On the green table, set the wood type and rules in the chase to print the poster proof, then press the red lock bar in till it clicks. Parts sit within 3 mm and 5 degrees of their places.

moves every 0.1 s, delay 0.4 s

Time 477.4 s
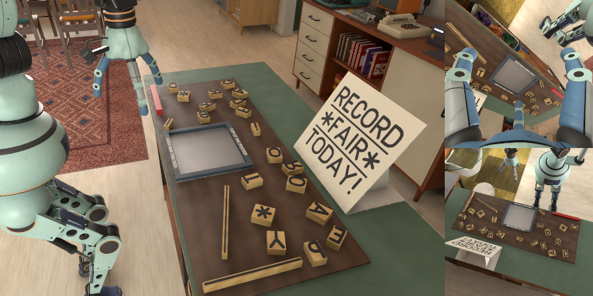C537 R451589415500600500455500589142t500418647i571541647m429541647e382495457

hold
B501498499
B503494497
B506489494
B508483491
B511478488
B513473486
B515469484
B516467483
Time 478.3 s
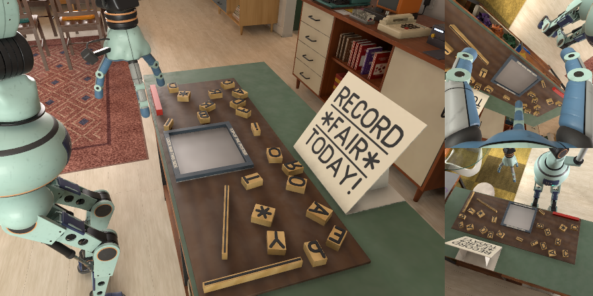C537 R454589411500600500457500590142t500418647i571541647m429541647e386495454

B517466481
B517464480
B517464481
B517464481
B516467482
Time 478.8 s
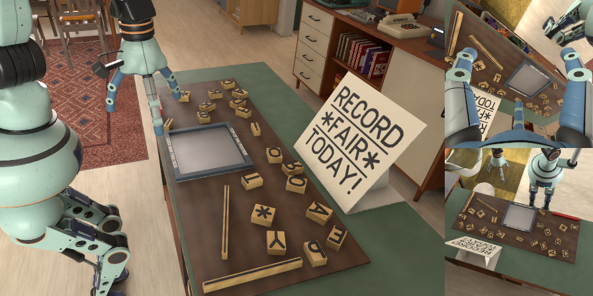C537 R465589393500600500462500593142t500418647i571541647m429541647e400495441

B515470484
B513474486
B511477488
B509482491
B506488494
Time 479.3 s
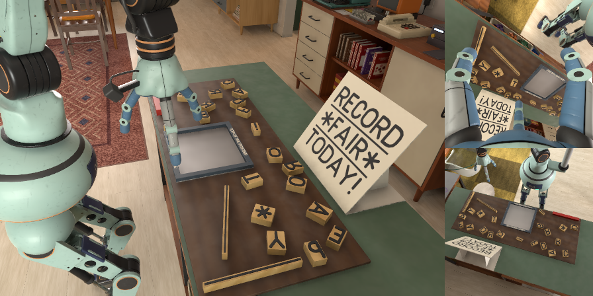C537 R477590373500600501469499595142t500418647i571541647m429541647e414495425

B503494496
hold
hold
hold
hold
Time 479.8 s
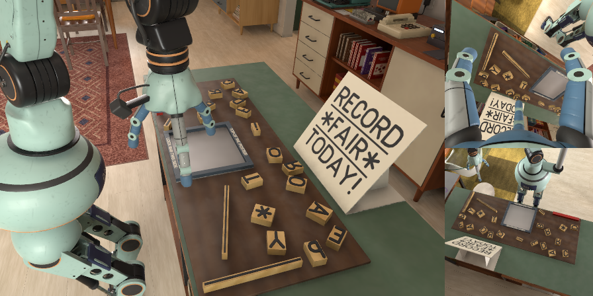C537 R481590363500600501472499596142t500418647i571541647m429541647e420495417

hold
R500502500
R499508500e500508500
R499516500e500518501
R499522500e500524501
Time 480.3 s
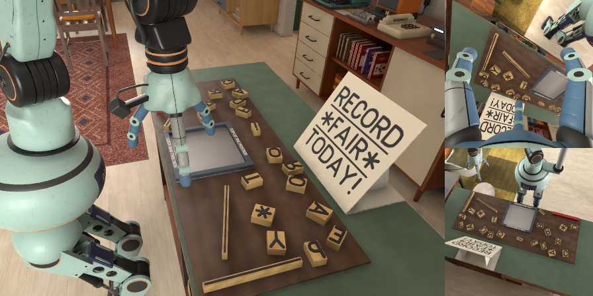C537 R481589363500600500472500596142t500418647i571541647m429541647e420495417

R499524500500500500500e501523500
R501523500e501521500
R501520500e500520501
R500520500e500521501
R500519500e500520501
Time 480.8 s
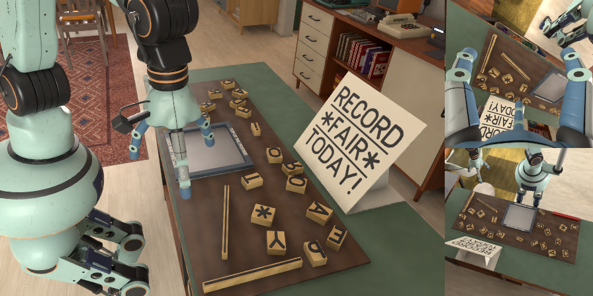C537 R480599363499600500472500596142t500418647i571541647m429541647e421504417

R501520500e501520501
R501520500e501520501
R501518500e500520502
R500512500e499517503
hold
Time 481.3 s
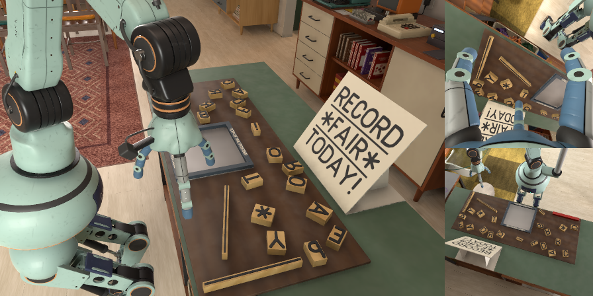C537 R481610363499600500472499596142t500418647i571541647m429541647e421515418

hold
hold
hold
hold
R500497509500501500500
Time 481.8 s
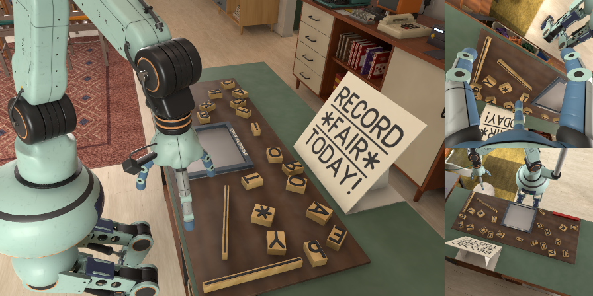C537 R481615363500600500472500596142t500418647i571541647m429541647e421522419

R500494521500502500500t500505500i495497500m505497500
R500496537500503500500t500512500i490494500m510494500
R501501550500505500500i490494500m510494500
R501506559500506499500t500510499i491495499m509495499
R501510563501506499500t500506500i491495500m509495500
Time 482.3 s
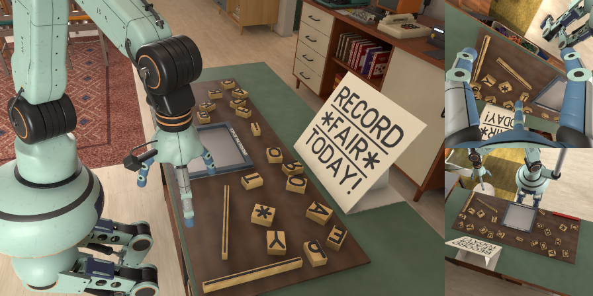C537 R481614368499600500473500596142t500419647i570540647m430540647e419521421

R500512563501506500500t500505500i490495500m510495500
R501513564501506500500t500505500i490494500m510494500
R501514565502506500500t500507500i490494500m510494500
R501514565502506500500t500508500i490494500m510494500
R501514565501506500500t500508500i490494500m510494500
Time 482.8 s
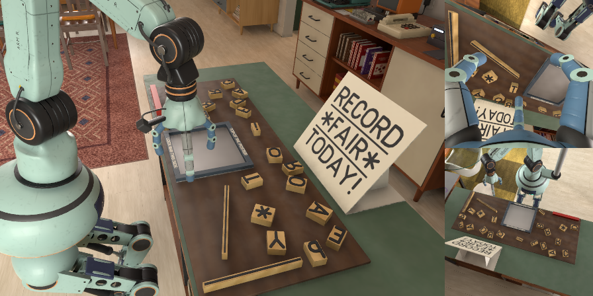C537 R481618399500600499484501599111t500434647i554531647m446531647e408518430

R501513564501506500500t500508500i496498500m504498500
R501513565502506500500t500508500i496498500m504498500
R501513564502506500500t500509500
R502513564502506500500t500499500
R501514565502507500500t500505499i490494498m510494498
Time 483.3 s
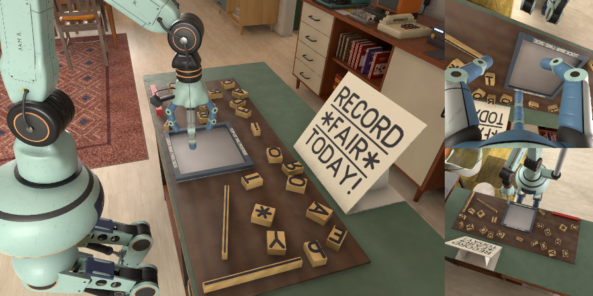C537 R482625434500600498495502600082t500445647i540523647m460523647e407518430

R501514565501507500500t500504500i499499500m501499500
R501514565501506500500t500510499i491495498m509495498
R501514566502506500500t500503501i504502501m496502501
R502513565502506500500
R502515566501506500500t500498500
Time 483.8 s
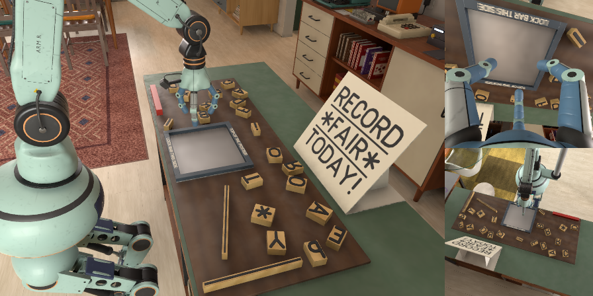C537 R483632469500600499507501600067t500454646i534520646m466520646e418521436

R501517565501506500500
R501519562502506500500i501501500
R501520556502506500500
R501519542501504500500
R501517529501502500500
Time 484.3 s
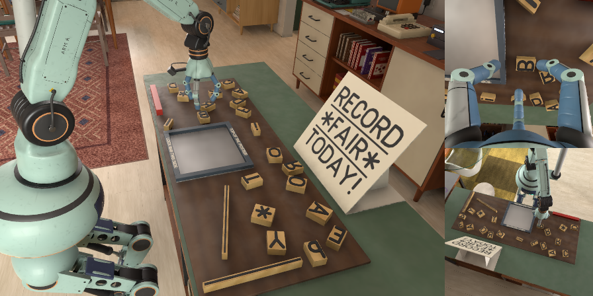C537 R483640504500600499518501598070t500456647i537521647m463521647e431530453

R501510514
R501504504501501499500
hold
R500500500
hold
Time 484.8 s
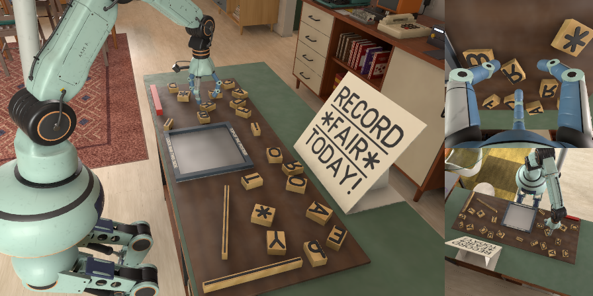C537 R483648524500600499524501597071t500456646i538522647m462522647e437540466

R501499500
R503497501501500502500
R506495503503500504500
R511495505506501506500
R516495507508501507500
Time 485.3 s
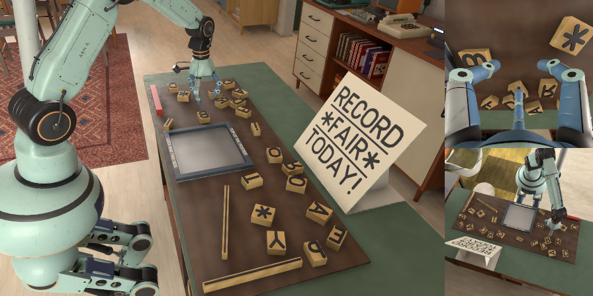C537 R484648524501600500525500597071t500456646i538522647m462522647e436539466

R518497508508501508500
R519499509509502509500
R519502508510502509500
R517503507509501508500
R512503506507501506500
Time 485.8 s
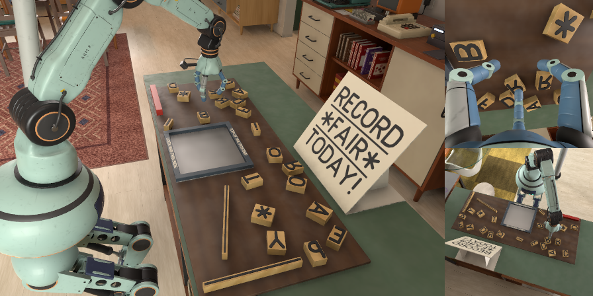C537 R490645527489599511527493596071t500456646i538522647m462521647e442543466

R508503504505501504500
R504503501
hold
R500500501
hold
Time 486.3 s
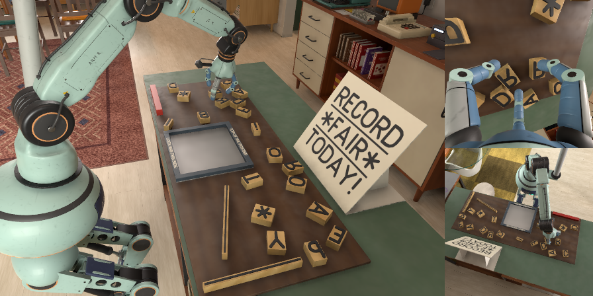C537 R497647531477594524531483594071t500456646i538522647m462521647e450550466

hold
R503502501500499500500
R505505503
R504511503
R501513501i499500500m501500500
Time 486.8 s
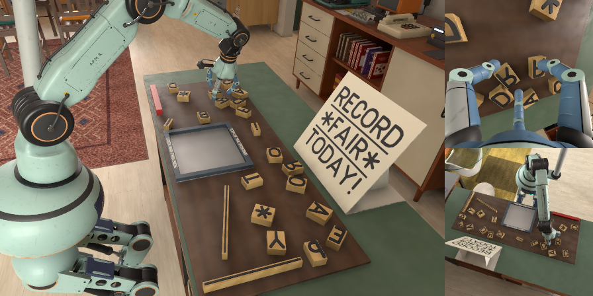C537 R497647531477594525531483593071t500456646i538522647m462521647e450551466

R500512500t500504500i495497499m505497499
R500511500i496497500m505498500
R500507500t500512500i490494500m511494500
Rt500511500i490494500m510494500
Ri494497500m502498500
